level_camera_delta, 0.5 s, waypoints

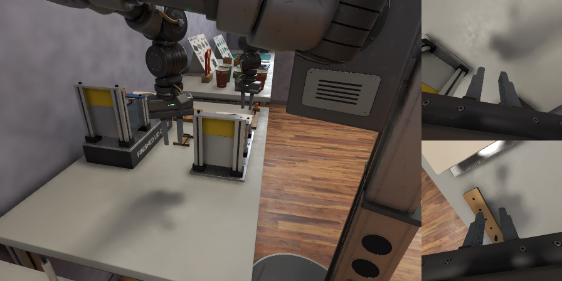R 172 407 1102, 0 100 -1, -90 0 44, 26. L -101 312 591, 0 100 0, -97 0 -25, 26. Base. Camera 1301, 0 47 88, 100 -1 0

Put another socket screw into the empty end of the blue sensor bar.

R561539592501556500500 L500500500 B500500500
